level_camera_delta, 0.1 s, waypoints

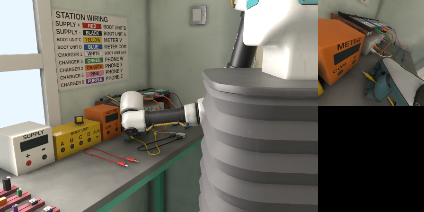R -109 361 976, -24 95 20, 37 -10 92, 10, tips 18 29 107, 18 65 107, 6 43 74, -10 41 66, -21 39 60. Base. Camera 361, 0 23 97, 100 0 0

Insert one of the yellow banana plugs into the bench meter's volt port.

R502504498499504498501t500499499i500500500m499500500r500500500l500500500
